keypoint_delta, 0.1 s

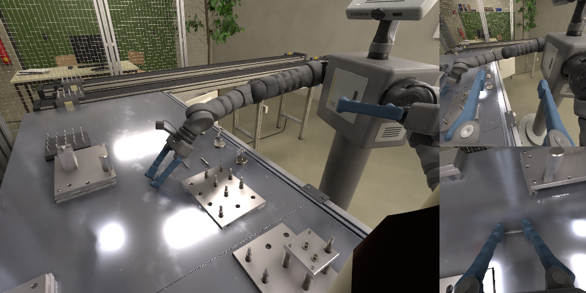R -217 463 574, -61 69 -39, -53 0 85, 43. L 335 183 478, -27 21 94, 95 19 23, 124. Camera 484, 0 51 86, 100 0 0

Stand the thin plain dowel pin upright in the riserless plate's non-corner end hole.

R499473499496500509506500492 L500500500
